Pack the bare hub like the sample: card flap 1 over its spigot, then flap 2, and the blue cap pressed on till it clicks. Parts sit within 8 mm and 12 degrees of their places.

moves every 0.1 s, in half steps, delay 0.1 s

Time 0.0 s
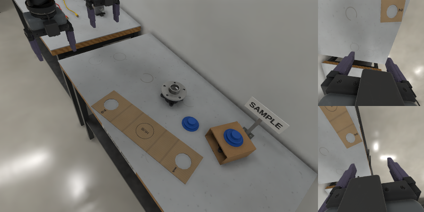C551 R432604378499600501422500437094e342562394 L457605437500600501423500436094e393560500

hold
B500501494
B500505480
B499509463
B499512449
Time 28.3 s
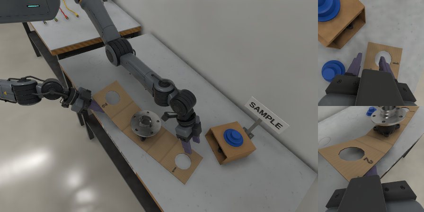C551 R465668375582557506507501400000e332647376 L556664333537589472440500420052e475622415

hold
hold
hold
L501512499501502501500
L499524499
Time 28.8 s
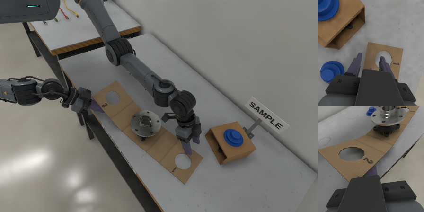C551 R465668375582557506507501400000e332647376 L556664333537588472440500420052e475622415

L499532499499502501500
L499538499
L500530497
L500518497
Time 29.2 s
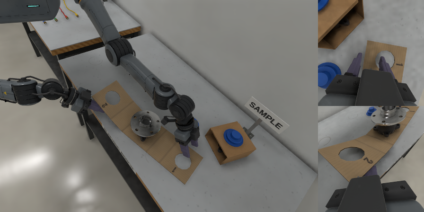C551 R465668375582557506507501400000e332647376 L555671333536589471438499421052e475622415

L499510499
L500504500
hold
L500502500500500500497
hold
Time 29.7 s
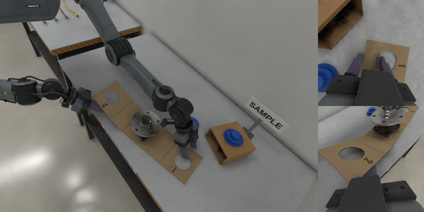C551 R465668375582557506507501400000e332647376 L555673332536589471438500421052e474621415

hold
hold
L500502500500500500497
hold
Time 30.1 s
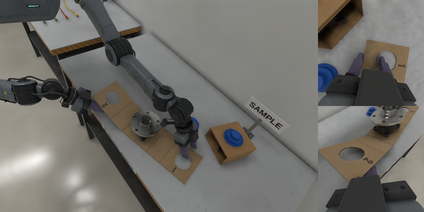C551 R465668375582557506507501400000e332647376 L555673332536589471438500421047e474621415

L500502500500500500497
hold
L500502500500500500497
hold
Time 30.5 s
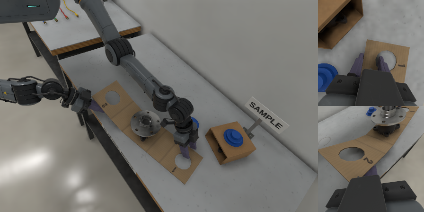C551 R465668375582557506507501400000e332647376 L555673332536589471438500421042e474621415

L500502500500500500497
hold
L499502499500500500497
hold
L499502499500500500497
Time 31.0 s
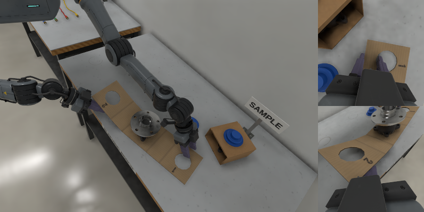C551 R465668375582557506507501400000e332647376 L556673332536589471439500421038e474621415

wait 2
L499494499
L499484499
L499472501500500500497
L497468503
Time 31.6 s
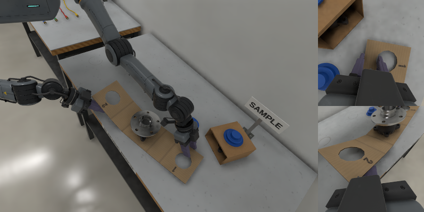C551 R465668375582557506507501400000e332647376 L555671332536589472439500421038e474621415

L496466504497500497500
L493462504494500494500
L493462507489500489500
L492462508483502480500
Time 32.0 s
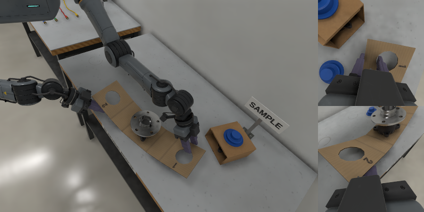C551 R465668375582557506507501400000e332647375 L554663333539587469439500421038e473625417

L489462511480502475500
L487464513480500475500
L490472513484500482500
L493482510490500487514
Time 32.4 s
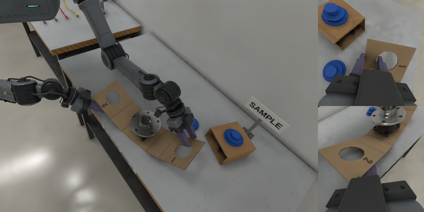C551 R465668375582557506507501400000e332647375 L551656336554573457439499421038e467637426

L497492506496500493500
hold
L501500501
hold
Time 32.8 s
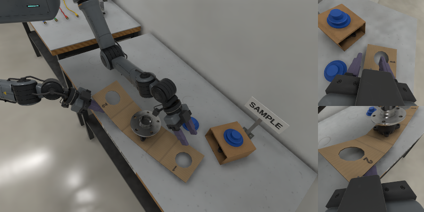C551 R465668375582557506507501400000e332647375 L551654337557569455439499421052e465641429

hold
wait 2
L506514497506500508500
L510528493513500516500
L511540489517500523500
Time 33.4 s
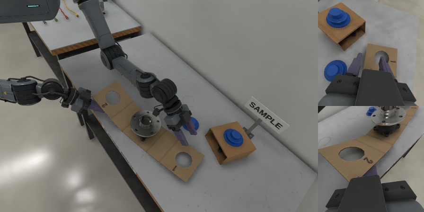C551 R465668375582557506507501400000e332647376 L551656337555571456439499421052e466640428

L514548489520500525500
L513546490518500524500
L513540493516500518500
L510534493510500513500
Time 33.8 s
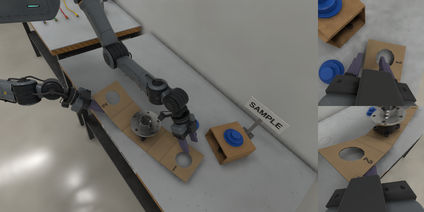C551 R465668375582557506507501400000e332647376 L554665334541585467439499421052e471629419

L510528493
L510522493501500501500
L508520494
L506510494
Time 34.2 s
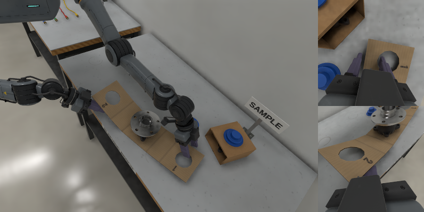C551 R465668375582557506507501400000e332647376 L556672333536589471439499421052e475621415

hold
hold
L500500500500500500497
hold
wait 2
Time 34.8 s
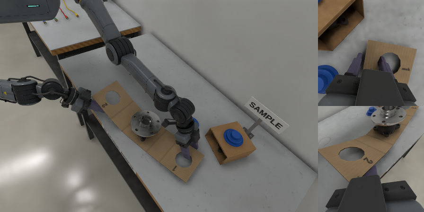C551 R465668375582557506507501400000e332647376 L557673332536589471439500421052e475620414

L500498500500500500497
hold
L500500500500500500497
hold
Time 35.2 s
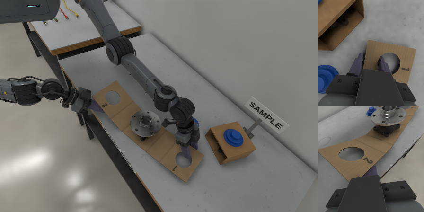C551 R465668375582557506507501400000e332647376 L557673332536589471439500421046e475620414

L501500501500500500497
hold
L501500501500500500497
hold
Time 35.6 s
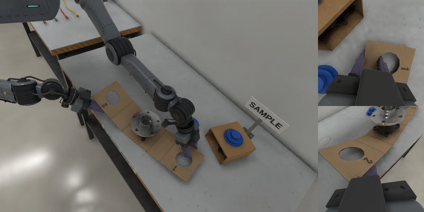C551 R465668374582557506507501400000e332647376 L557673332536589471439499421039e475620414

L501500501500500500497
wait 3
L500486503499500496500
L499472504496500493500
L493458507492500489500
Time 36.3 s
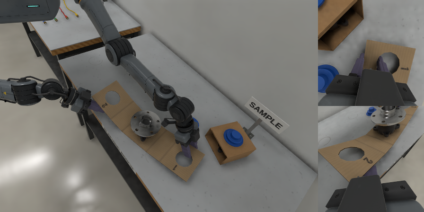C551 R465668375582557506507501400000e332647376 L556671332538588470438500421039e475621415

L490448510490500487500
L486446514489500486500
L483450517487500484500
L477454520489498486500
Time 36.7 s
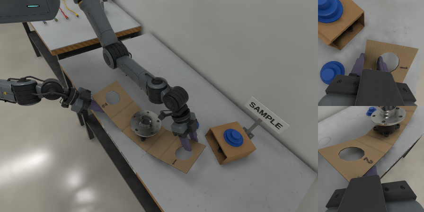C551 R465668375582557506507501400000e332647375 L553660334546581463438499422039e470631421

L472456523489498486500
L470460524489500486500
L469466525489500486500
L465470530487500487500
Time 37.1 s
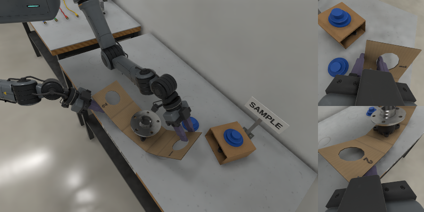C551 R465668375582557506507501400000e332647375 L548651339555571456438499422039e466640429

L462474533489500489500
L459478535490498487500
L456484538490498487500
L456490538490500487500
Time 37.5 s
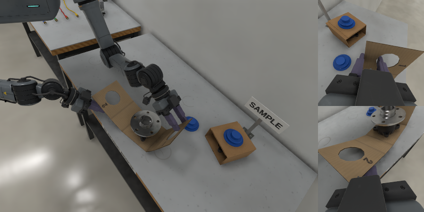C551 R465668374582557506507501400000e332647376 L539644346563560450438499421039e461648440

L459496535492500489500e479524555
L470500527493500493500e484516541
L483504517496500496513e492508528
L492504508e496504513
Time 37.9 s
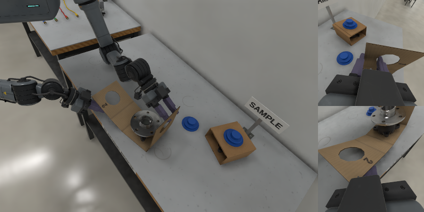C551 R465668375582557506507501400000e332647376 L531642352567551446438499422038e458653452

hold
hold
hold
hold
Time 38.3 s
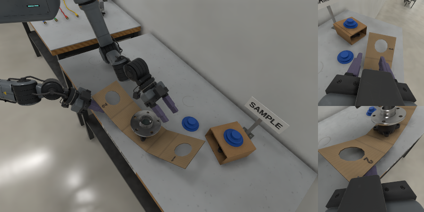C551 R465668375582557506507501400000e332647376 L531643353567551446438499422052e457654454

hold
hold
Le513496510
Le537488525
Le551482537
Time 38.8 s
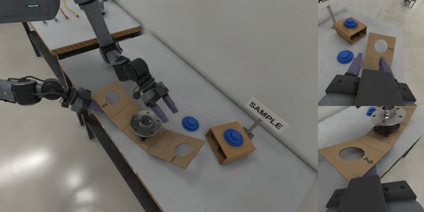C551 R465668375582557506507501400000e332647376 L530643353567551446438499422052e458653455

Le552480535
Le549478533
L500500500500500500500e547474530
L501500501500500500460e544472527
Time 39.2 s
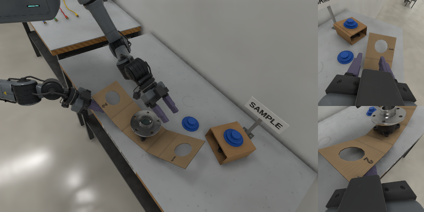C551 R465668375582557506507501400000e332647376 L531643353567551446438499422052e470649462

L507502496501500501460e527484507
L518502487503500506460e500500477
L537498472508500511500
L555498456514500517460
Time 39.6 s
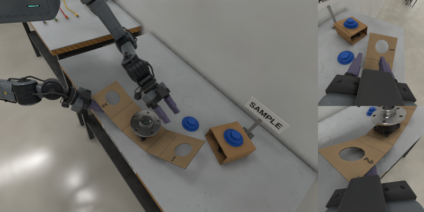C551 R465668375582557506507501400000e332647376 L533643352567553447438499421046e476645464

L569498445517500520468
L572498439517500523500
L574496441518500524500
L575494445520500523500
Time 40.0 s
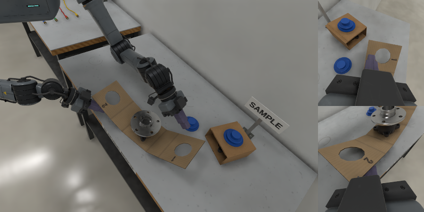C551 R465668375582557506507500400000e332647376 L547643341558568454439499421000e475640439

L569496451517500520500
L558502456514500517500
L542516466510500513500
L533534476
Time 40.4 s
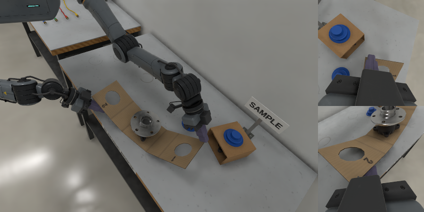C551 R465668375582557506507500400000e332647376 L561643329546581464438499421000e482618419

L521544487501498501500
L513538496504498501500
L501518504506500506500
L484496516508500511500
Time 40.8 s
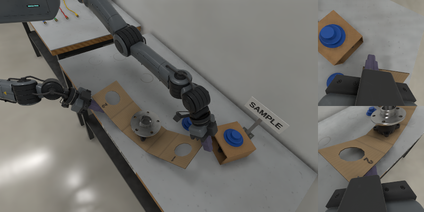C551 R465668375582557506507501400000e332647376 L566651325542584466439499421000e484605413

L469478528510500513500
L459468535511500511500
L452470542511500511500
L446474545511500511500
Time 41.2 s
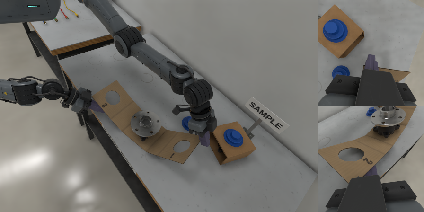C551 R466668374582557506507500400000e332647376 L561645329536589471439499421000e484609414

L436484549511500511500
L426496557510500510500
L418510562508500508500
L415516562
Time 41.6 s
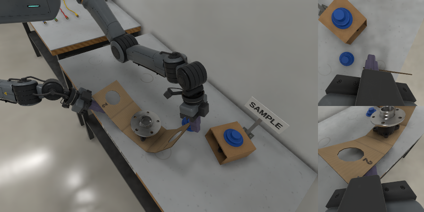C551 R466668374582557506507500400000e332647375 L549637339530592476439500421000e479619417

L417518561504500504500
L424512559
L432512554
L438524548
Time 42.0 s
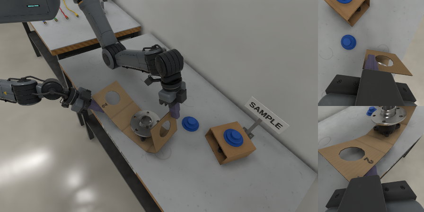C551 R465668375582557506507501400000e332647376 L532638352528594479439500421000e468635423

L449530540
L462536533
L472538525
L479540518
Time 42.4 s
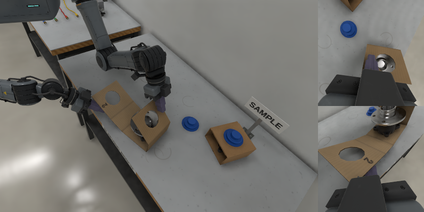C551 R465668375582557506507501400000e332647376 L521644361527594479439500421000e459644430

L483540514
L484538513
L487534513
L492526508
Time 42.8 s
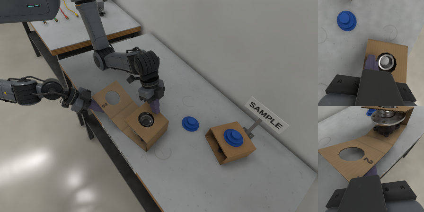C551 R465668375582557506507501400000e332647376 L517652364527594479439500421000e454649436

L496516504
hold
hold
hold
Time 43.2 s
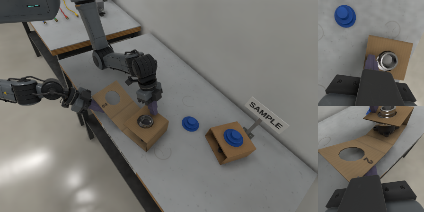C551 R465668375582557506507501400000e332647376 L515656365527594479439500421000e453651438

hold
hold
L499500501494502494500
L500500503486506486500
L501500504480508480500
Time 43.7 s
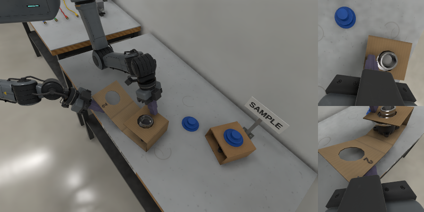C551 R465668375582557506507501400000e332647376 L515656365530592476438500422000e452651439

L501500504479510476500
L501498501477512475500
L501496501476512476500
L501496501477516477500
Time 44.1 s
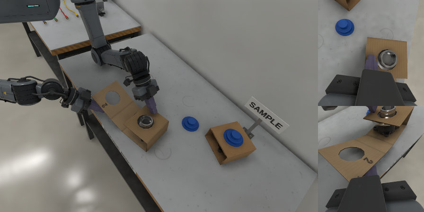C551 R465668375582557506507501400000e332647376 L515655366543580458432499427000e448656451

L503496500479520482500e455512525
L504496499483526486500
L507496499486530489500
L506500497487532493500e429478384
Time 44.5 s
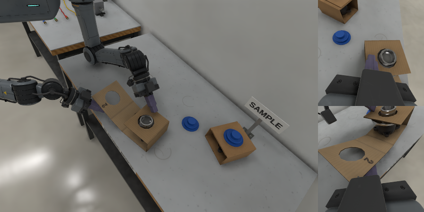C551 R465668375582557506507501400000e332646376 L516654366543568440420498440000e438658455

L501502496489532494500e473464383
L501500496489534494500e523466418
L503500497489534494500e574490494
L507500499492534494500e613518582
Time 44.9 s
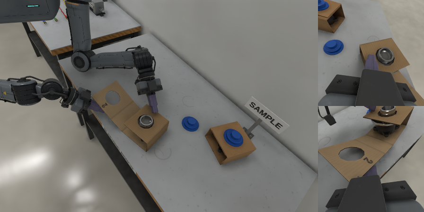C551 R465668374582557506507500400000e332647376 L516654365530559425408498462000e431652432

L506504500494536497500e620516609
L508504497494536500500e612496589
R501498499 L513502490494536500500e603480566
R501488499 L520500486494536500500e603466552
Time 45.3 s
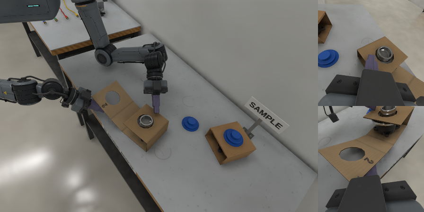C551 R465668375582557506507501400000e332647376 L518654364510554416401499487000e453654450

R501472501500502500500 L524500487494536500500e600454538
R500452506 L527500484497534500500e596446523
R501436504 L528500483500530500500e589442510
R517426492 L527502484500522500500e568448503
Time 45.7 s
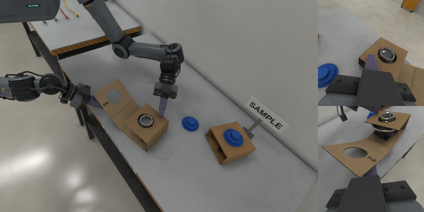C551 R465660375582557505506501400000e333646375 L523654361488550415401499513000e474645458

R534424477 L521504490500514500500e544460499
R544428467 L511504497
R550438459 L504504501501502499500
R554448452
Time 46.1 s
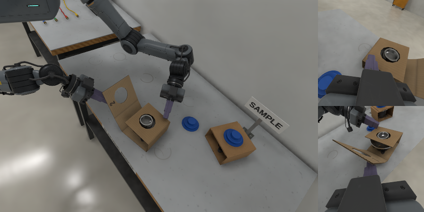C551 R473645370582557505506500400000e343639370 L527654359480550416403498522000e485637458

R559456446
R564472445499502499500
R565488446
R561504451
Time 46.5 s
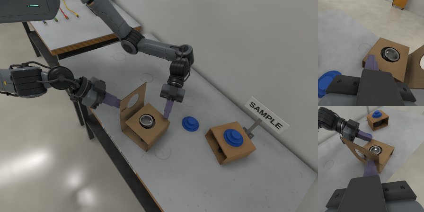C551 R487637358582557505506500400000e356627366 L527654359480550416403499523000e485636458

R559516455
R554528460
R545534469
R530530479
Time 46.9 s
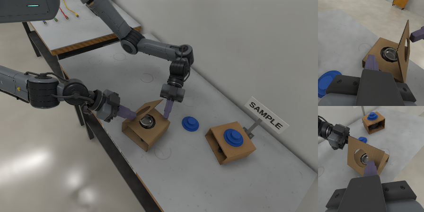C551 R499641349582557505506501400000e367616366 L527654359480550416403499523000e485636458

R517522486
R507514493
hold
hold
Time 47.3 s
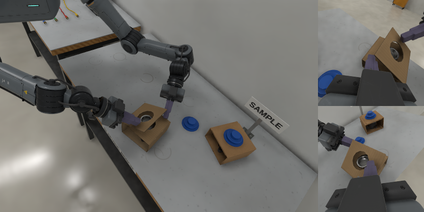C551 R502645347582557505506500400000e372611367 L527654359480550416403499523000e485637458

L504500510
L508500520e510496524
L514498531e516490538
R500504497 L516498538e517488542
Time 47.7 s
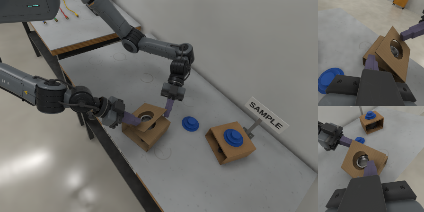C551 R502645347582556505506500400000e372612367 L528654362480550416403499523000e486636460

R504514496 L511498531e514490537
R508524492500500503500 L507500518e508492525
R513528487 L503500508
R517528489 L503498503
